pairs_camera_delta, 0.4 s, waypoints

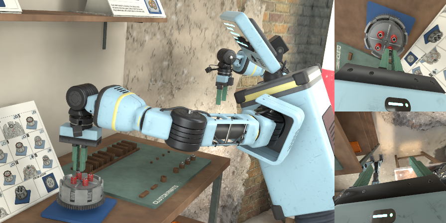R 255 -53 2053, -9 97 23, 35 -19 92, 100. L -256 159 1266, -10 97 24, -98 -13 14, 9. Base. Camera 602, 9 -97 -24

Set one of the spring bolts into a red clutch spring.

R: position x=+0 y=+0 z=+0 | L: position x=+0 y=+3 z=+1 rotation rx=-3.6 ry=+36.1 rz=+8.1 grip=-9
